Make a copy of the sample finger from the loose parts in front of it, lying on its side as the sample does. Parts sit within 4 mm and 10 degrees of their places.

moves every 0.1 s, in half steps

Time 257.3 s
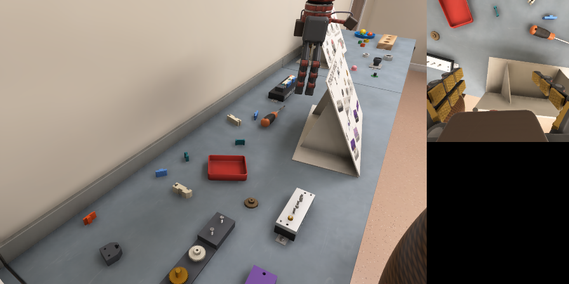C534 R564577435500600499524501597132e600446358

R502496497500500500460
R501498511500500500460
R500498536502500501460
R499500567503502500500
R500504596507504500460
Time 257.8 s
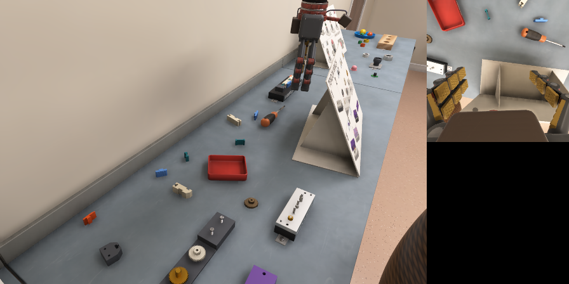C534 R563577446501600500525500597121e599450364

R499504616510506500460
R501502624512508501460
R501502627514508501460
R499502626516508502460
R499502626514508501460
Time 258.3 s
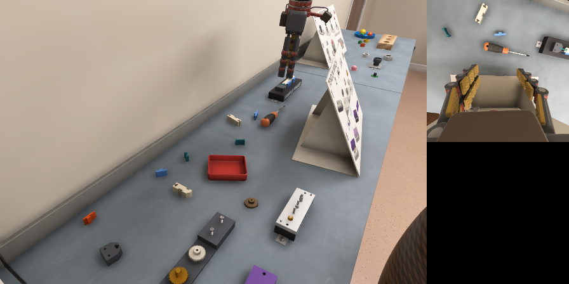C534 R563579481500600510532491594075e596464382

R501502627516506499460
R499504626516506499460
R500502618514506501464
R500500598
R501498571507502500500
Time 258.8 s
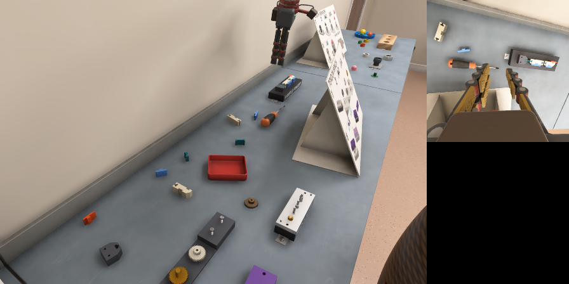C534 R562581513501598517536483592030e593487401

R501498538
R501494511
R501492498
hold
hold
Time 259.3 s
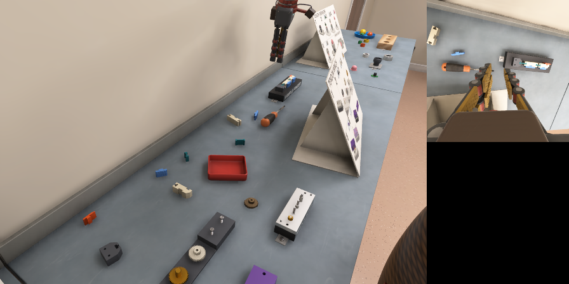C534 R562581516501598519537482591026e593493404

hold
hold
R504494495
R503492492
hold
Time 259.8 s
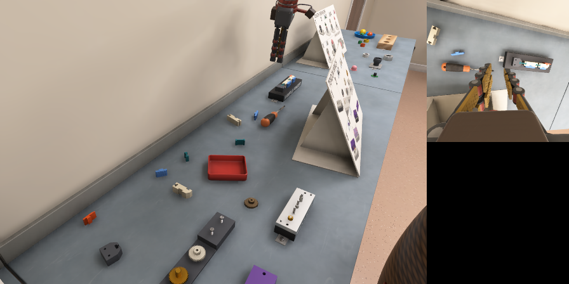C534 R562581516501598520537481591026e593492403

hold
hold
R491506478
R480514454499498502500
R465524428497492500500
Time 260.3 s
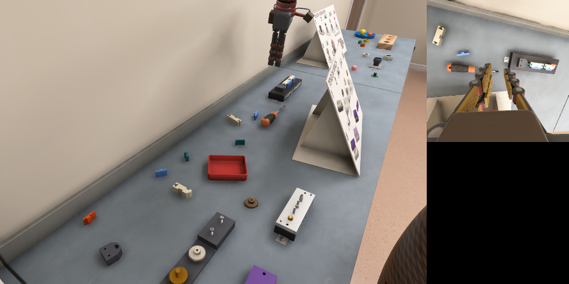C534 R559584510500598519536482592026e592488401

R455532407493486500500
R448540394490480500500
R444544392490478500500
R444546389490478500500
R445544387488476499500
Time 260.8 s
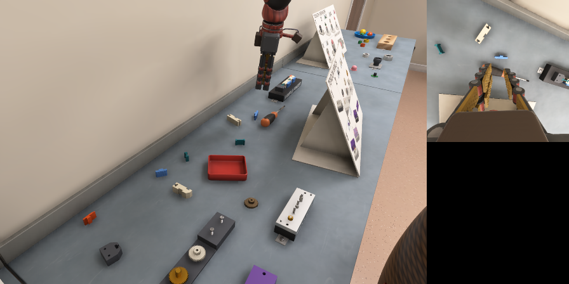C534 R545595484498599512519489597026e586478390

R445542387488476499500
R444544389488476499500
R444546389488476499500
R448548394490478497500
R457548411492484497500
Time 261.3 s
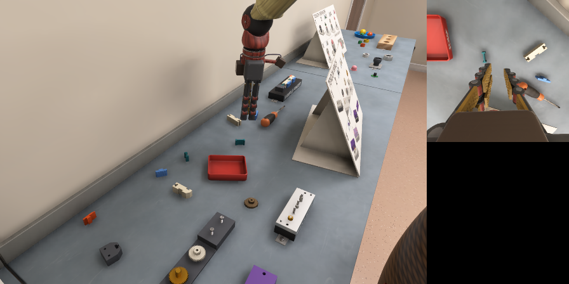C534 R530609454499600502497498600026e576476381

R467548432494490498500
R482538461
R496528482
R502512494
hold
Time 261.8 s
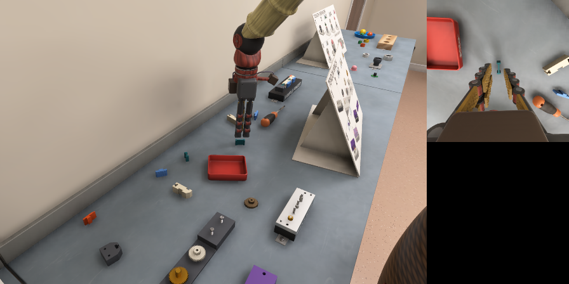C534 R525619445500600500493500600026e571480380

hold
hold
hold
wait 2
R501494498
hold
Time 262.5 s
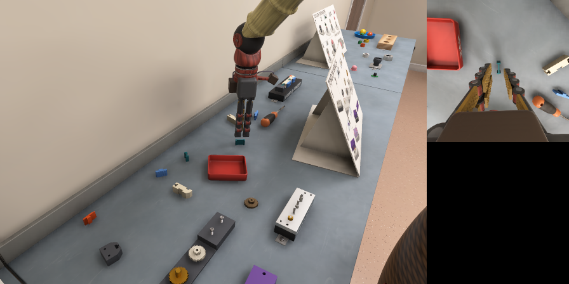C534 R525618445500600500493500600026e571480380

hold
hold
R501514498500502500495
R504532498500504500500
R504538498
R501528498
